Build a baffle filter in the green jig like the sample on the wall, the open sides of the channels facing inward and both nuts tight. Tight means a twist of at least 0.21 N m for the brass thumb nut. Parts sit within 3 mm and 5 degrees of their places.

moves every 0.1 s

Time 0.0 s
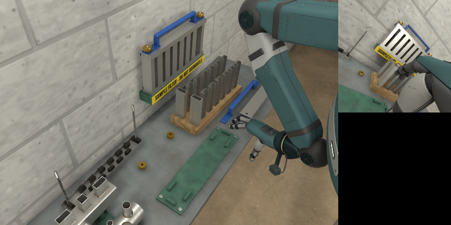C542 R562665403471588537452453574096t515488623i521606624m504606625e557569416

hold
R500499506500501500500
R500497516499503499500
R501494528498506498500
R503491539497509498500
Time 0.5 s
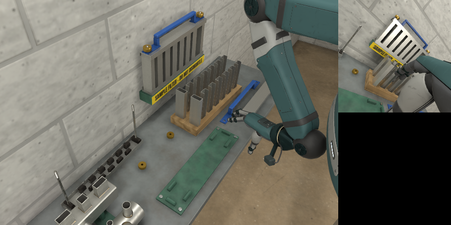C542 R562664411475590537456456578096t515488623i521606624m504606625e560563419

R507487546497510498500
R511484549497511498500
R516481549497511498500
R520478547497511498500
R523477545496511498500
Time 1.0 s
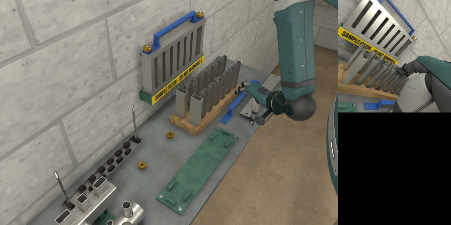C542 R569655435485592535471462588096t515488623i521606624m504606625e576538425

R526476544496511498500
R529475541497511498500
R532473536497510498500
R535470530496510498500
R537467526496510499500
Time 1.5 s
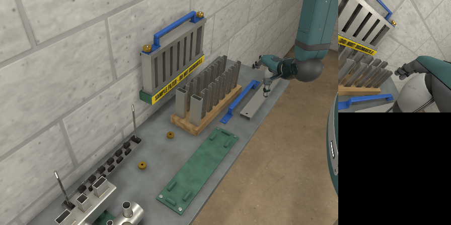C542 R585641454493595531487469594096t515488623i521606624m504606625e593514420

R539466523497510499500
R540467522497510499500
R541467520496510499500
R542467518496510499500
R542466512497510499500
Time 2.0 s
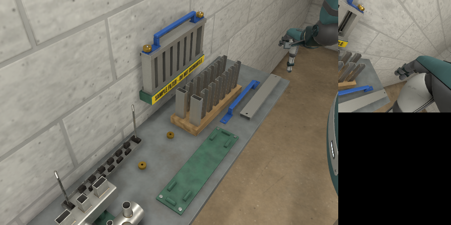C542 R603625464499597526503474597096t515488623i521606624m504606625e606495407

R543464507497510499500
R543463501496510500500
R542463496496510500500
R541463492497509500500
R541463491497509499500
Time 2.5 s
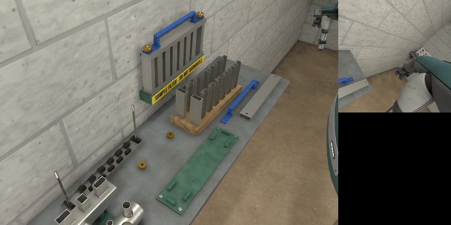C542 R624606464503598520520480596096t515488623i521606624m504606625e614481388

R540464490496509500500
R538465489496509500500
R532470490497507500500
R526476492498506500500
R517486494
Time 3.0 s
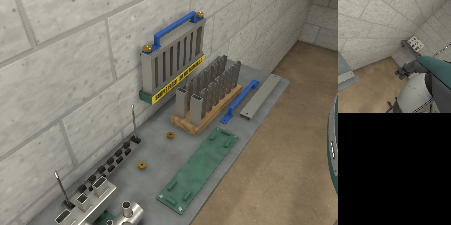C542 R642589459504599514534486593096t515488623i521606624m504606625e614474371

R508494497499502500500
hold
hold
hold
R500502500
R500506500e500506501
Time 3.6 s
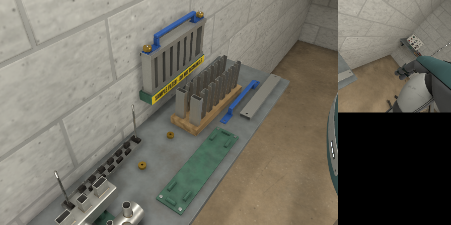C542 R643588458505599513535486593096t515488623i521606624m504606625e614473369

R500512500e500513500
R500518500e500519499
R500523500e500522501
R500527500e502524504
R500526500e501523504
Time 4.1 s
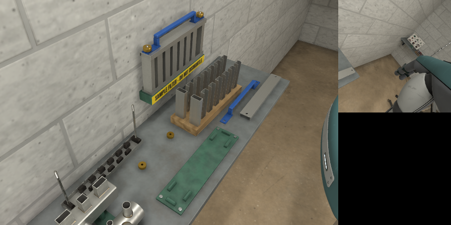C542 R643599458505599513535486593096t515488623i521606624m504606625e615483370

R500523500e501522502
R500520500e500521499
R500520500e500521499
R500521500e500521500
R500522500e500521501
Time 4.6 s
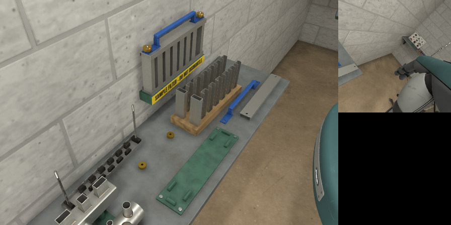C542 R643610458505599513535486593096t515488623i521606624m504606625e615494371

R500520500e500521499
R500520500e499521499
R500521500e500522500
R500522500e500522500
R500522500e500522500
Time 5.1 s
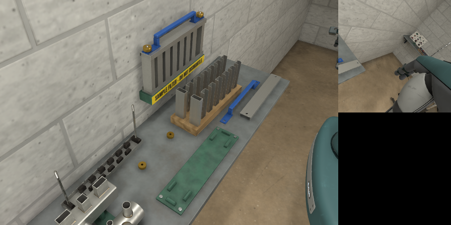C542 R643622458505599513535486593096t515488623i521606624m504606625e615505371

R500521500e500521499
R500520500e500521499
R500519500e499521498
R500516500e498520495
R500510500e498514496
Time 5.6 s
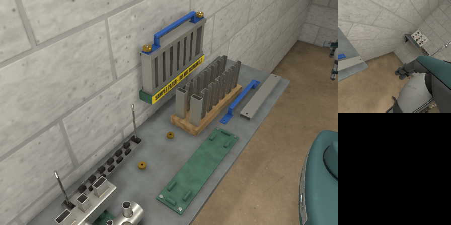C542 R643632458505599513535486593096t515488623i521606624m504606625e614516370

hold
hold
hold
hold
hold
B500500501
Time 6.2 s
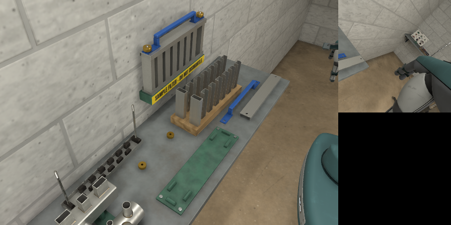C542 R643633458505599513535486593096t515488623i521606624m504606625e614518369

B500500506
B500500515
B500500525
R499500500 B500500535
B500500545
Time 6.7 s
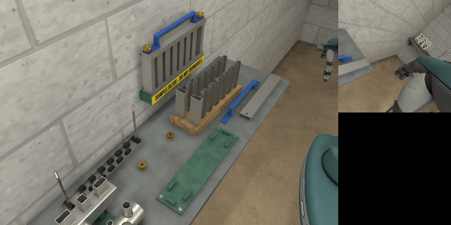C542 R635633459504599513529486595096t515488623i521606624m504606625e612518369

R499501500 B500500554
B500500562
R499500500 B500500568
R499500500500499500500 B500500574
B500500578
